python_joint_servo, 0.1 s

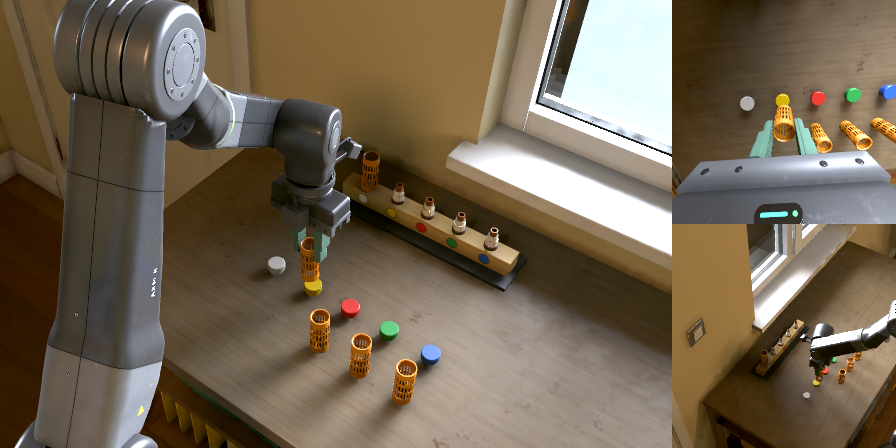R joints -17 36 90 0 54 16, 536 74 116, 0 0 -100, 1 -100 0, 29. Torso joints 455. Base. Camera -86 -402 940, 59 40 -70, 59 -81 3
arm.servo_j([-0.290, 0.632, 1.568, 0.000, 0.940, 0.282])
arm.gripper.move(0.029)
torso.move(0.455)
base.move(0.000, 0.000, 0.000)

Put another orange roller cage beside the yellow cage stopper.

arm.servo_j([-0.316, 0.584, 1.685, 0.002, 0.874, 0.307])
arm.gripper.move(0.024)
